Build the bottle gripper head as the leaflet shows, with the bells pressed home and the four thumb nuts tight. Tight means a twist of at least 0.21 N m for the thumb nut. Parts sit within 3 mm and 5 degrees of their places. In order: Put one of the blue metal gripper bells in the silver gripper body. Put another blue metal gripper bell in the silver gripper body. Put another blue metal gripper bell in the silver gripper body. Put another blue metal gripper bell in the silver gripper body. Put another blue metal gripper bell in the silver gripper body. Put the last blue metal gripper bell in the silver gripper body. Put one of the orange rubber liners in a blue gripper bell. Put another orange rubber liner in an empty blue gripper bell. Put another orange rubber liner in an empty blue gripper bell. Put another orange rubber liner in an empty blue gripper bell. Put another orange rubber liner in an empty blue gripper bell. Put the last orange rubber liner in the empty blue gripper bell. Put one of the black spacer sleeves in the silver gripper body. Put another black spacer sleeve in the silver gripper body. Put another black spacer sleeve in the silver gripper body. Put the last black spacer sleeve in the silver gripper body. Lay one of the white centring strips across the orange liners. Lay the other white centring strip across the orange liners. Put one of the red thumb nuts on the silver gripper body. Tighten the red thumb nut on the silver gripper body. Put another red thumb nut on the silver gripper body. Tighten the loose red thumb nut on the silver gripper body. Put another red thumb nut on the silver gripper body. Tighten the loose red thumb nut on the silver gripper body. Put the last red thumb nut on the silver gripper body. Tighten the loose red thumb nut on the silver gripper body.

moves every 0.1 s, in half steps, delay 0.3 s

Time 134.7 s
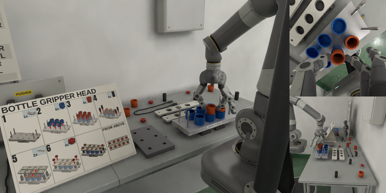C521 R574595475501600499595499469039t500468676i530595676m500530678r470595676e596482390

R498510499
R498512499
R498510499
R500506500
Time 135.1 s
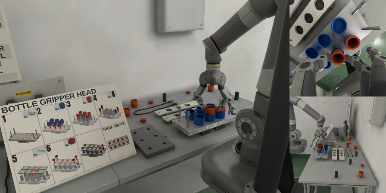C521 R573596475501600499595498469039t500468676i530595676m500530678r470595676e596482391

R500502500
hold
hold
R500502500
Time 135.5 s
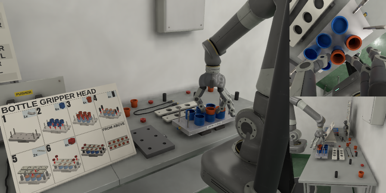C521 R573598475502600499595498469039t500468676i530595676m500530678r470595676e595482392

R502504501
R502506501
R502506501
R502506501
R500506500
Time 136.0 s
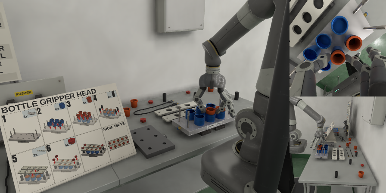C521 R573599475502600499595498469039t500468676i530595676m500530678r470595676e595482393

hold
hold
hold
Rt500505499m500492498
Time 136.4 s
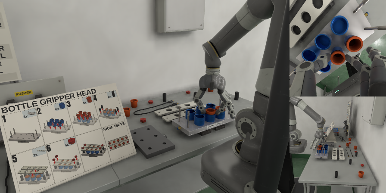C521 R573600475501600499595498469038t500469676i530595676m500530678r470595676e595482393

Rt500501500m500499500
Rt500498500m500501500
Rt500497500m500503500
Rt500496500m500504500
Rt500492500i500508496m500507500r500509496
Ri500517491r500519490
Ri500517490r500522486
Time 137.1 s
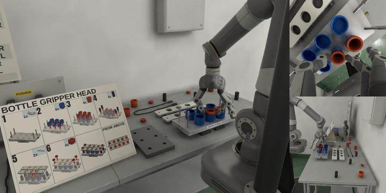C521 R573600475501600499595498469046t500465676i530595676m500534678r470595676e595482393

Ri500516489r500518487
Ri500514490m500501500r500512491
Ri500510492r500507494
Ri500506495r500504497
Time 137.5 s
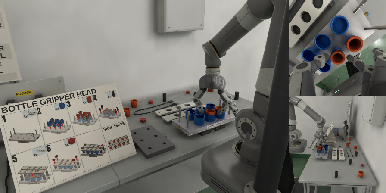C521 R573600475502600499595498469056t500459676i530613666m500539678r470616664e595482393

Rr500502498
hold
Ri500505496
R500498500
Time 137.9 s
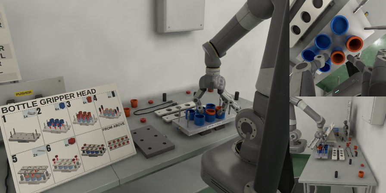C521 R573600475501600499595498469057t500459676i530621660m500539678r470624657e595482393

R502492501i500503497
R502480501
R499466504
R494456508
R486450512
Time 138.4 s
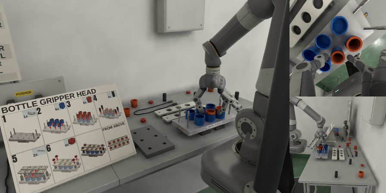C521 R574598476501600500595498469057t500459676i530624657m500539678r470624657e595482392

R472452519500498500500
R455460528499496502500
R439474533499496502500t500496500m500503500
R425490535500494500500
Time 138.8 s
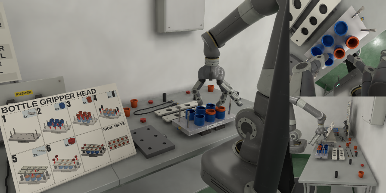C521 R570588478501600500595499470057t500459676i530625657m500539678r470624657e596482391

R416498536500492500500m500503500
R413498534500494503500
R411498533500494503500
R411500530502492501500
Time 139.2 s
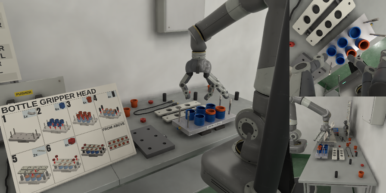C521 R554584486502600499597498474062t500456676i530625657m500542678r470624657e590481401

R409502533502492501500
R410500534502494504500
R412502538502494504500
R413508541502492501500
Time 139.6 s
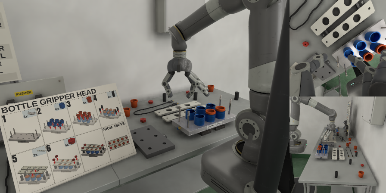C521 R534584493501600499598499479063t500455676i530625657m500542678r470624657e581482413

R410514544502494501500
R408518540502494501500
R409522539500494503500
R413526541502494504500
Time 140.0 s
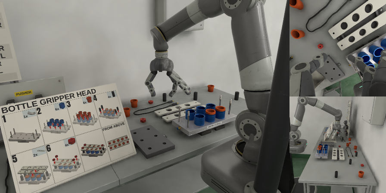C521 R515586502501600499599499484063t500455676i530625657m500542678r470624657e570487426

R416526543503494502500
R417524542502494501500
R419526539502494501500
R422530536
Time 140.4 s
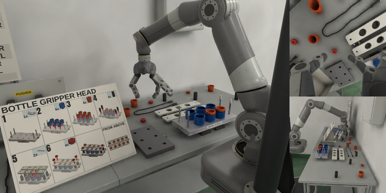C521 R495591510500600500599500489063t500455676i530625657m500542678r470624657e557495439

R431534530502496501500
R445538526
R465540519502498504500
R483538512
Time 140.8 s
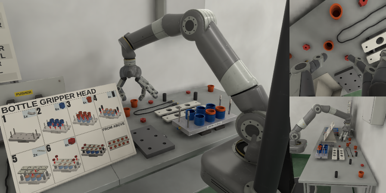C521 R478597518501600499600499492063t500455676i530625657m500542678r470624657e544507449

R492530507
R494520505
R496512502
R499504502500500500500
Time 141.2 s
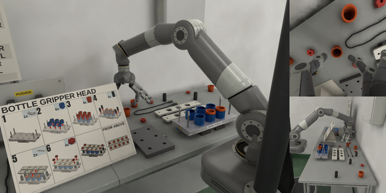C521 R472606521500600500600500493063t500455676i530625657m500542678r470624657e540513453

hold
hold
hold
R501506498
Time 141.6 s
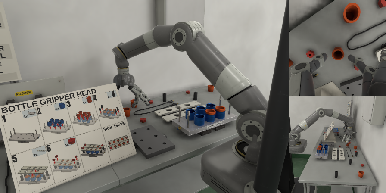C521 R472607521500600500600500493063t500455676i530625657m500542678r470624657e539514453

R502514497
R502522494
R502526494
R502522497e505502506
R500514500
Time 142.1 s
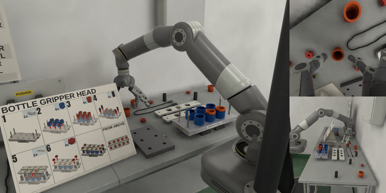C521 R472610520500600500600500493063t500455676i530625657m500542678r470624657e539514453

R500508503
R498506499
R498502499
hold
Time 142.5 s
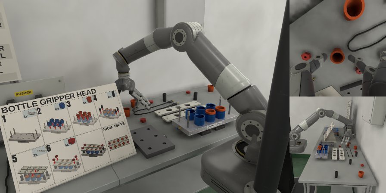C521 R472614520500600500600500493063t500455676i530625657m500542678r470624657e539515454

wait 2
Rt500505500m500495500
hold
Rt500505500m500495500
Rt500505500m500495500
Rt500505500m500495500
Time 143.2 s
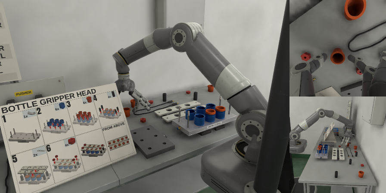C521 R472614520500600500600500493060t500457676i530625657m500540678r470624657e539515454

Rt500505500m500495500
Rt500505500m500495500
Rt500505500m500495500
Rt500505500m500495500
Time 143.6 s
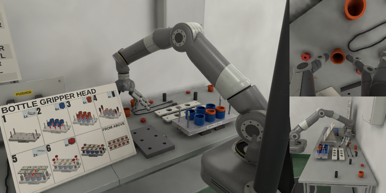C521 R472614520500600500600500493048t500463676i530625657m500534678r470624657e539515454

Rt500501500m500498500
Rt500504499i500498502m500493498r500498502
Rt500507498i500493506m500487496r500493506
Rt500510497i500493506m500485495r500493506
Ri500492506r500492506
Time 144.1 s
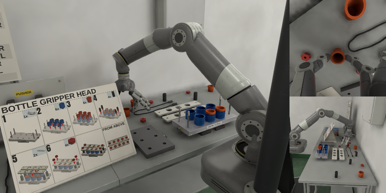C521 R472614520500600500600500493041t500466676i530625657m500531679r470624657e539515454

Rt500510497i500492506m500485496r500492506
Ri500492506r500492506
Ri500492505r500492505
Ri500492505r500492505
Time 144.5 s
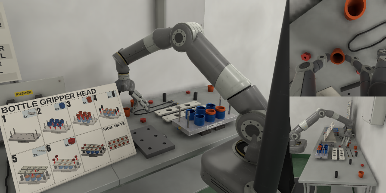C521 R472614520500600500600500493039t500467676i530616664m500530678r470616664e539515454

Ri500492505r500492505
R502496501i500492505r500492505
R503492500i500493504r500493504
R503484500
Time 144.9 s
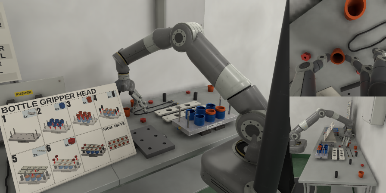C521 R472614520500600500600500493039t500468675i530606670m500530678r470606671e539515454

R504476501
R512466501
R524458498
R541452493
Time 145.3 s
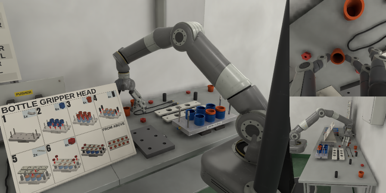C521 R472611520500600500600500493039t500468675i530599675m500530678r470599675e540514454

R554450489
R564452486
R572456482i500498500r500498500
R578460474
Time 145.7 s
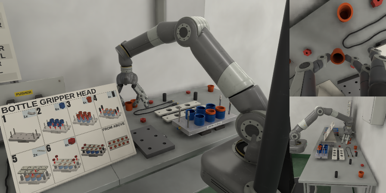C521 R479602519499600500600501493039t500468675i530599675m500530678r470598675e547506449

R583464468i500498501r500498501
R588470465
R592476463
R594480464
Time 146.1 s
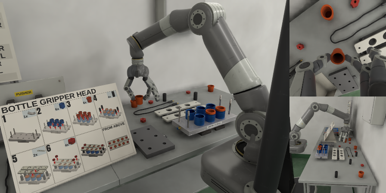C521 R495593515499600501600501493039t500468675i530596675m500530678r470596675e559495440

R591482464
R588484465
R588482465
R587480463
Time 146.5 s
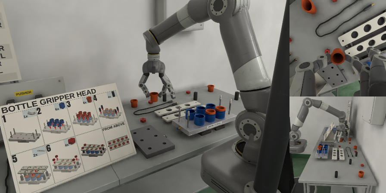C521 R515588507499600501600501493039t500468675i530596676m500530678r470596676e571487428

R585484462498502499500
R577488456498506499500
R569492450500508497500
R560498443498512496500
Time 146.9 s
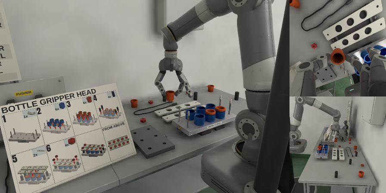C521 R537583498499600501600501493039t500468675i530596676m500530678r470596676e581483415

R547502433497516498500
R541506431498518499500
R541508431498520499500
R539512437498516499500
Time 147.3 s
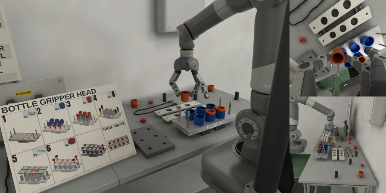C521 R549583487499600500599501485039t500468675i530596676m500530678r470596676e590481400

R529514449498512499500
R518518463498508499500
R512524479498506499500
R506522489
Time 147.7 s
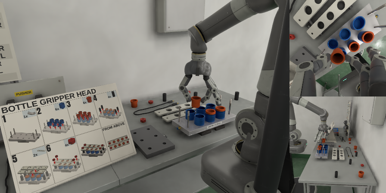C521 R558585472499600501596501473039t500468675i530596676m500530678r470596676e597483386

R501516496
R500510497
R498506499
R498504499
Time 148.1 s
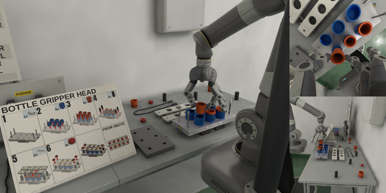C521 R560590468500600500595500469039t500468675i530596676m500530678r470596676e598483385

hold
hold
hold
R500500500
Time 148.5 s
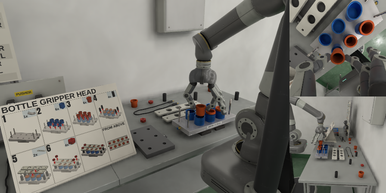C521 R560591468500600500595500469039t500468675i530596676m500530678r470596676e597483385

R499502502
R497506500
R497508500
R500510500
R500510500
R500510503
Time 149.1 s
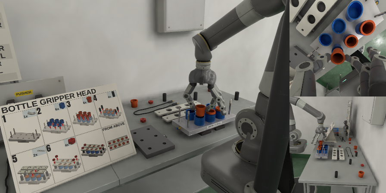C521 R559592468500600500595500469039t500468675i530596676m500530678r470596676e597483386

R500508503
R500506500
R500504500
R500502500
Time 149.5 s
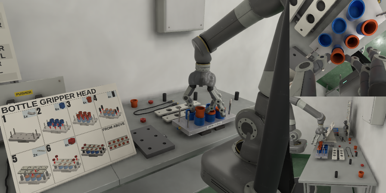C521 R559594468500600500595500469039t500468675i530596676m500530678r470596676e596482387

hold
hold
R500502500
R500506500
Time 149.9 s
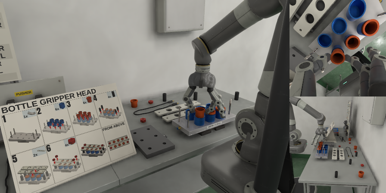C521 R559595468500600500595500469039t500468675i530596676m500530678r470596676e596482387

R500508500
R500508500
R500508500
R500508500
hold
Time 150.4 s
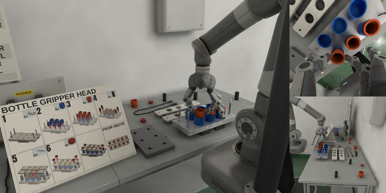C521 R559596468500600500595500469039t500468675i530596676m500530678r470596676e596482388

hold
hold
R500502500
R501506498
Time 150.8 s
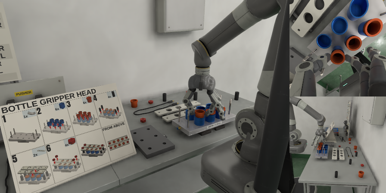C521 R559598468500600500595500469039t500468675i530596676m500530678r470596676e596482389

R501508498
R501506498
R500506500
R500508500
hold
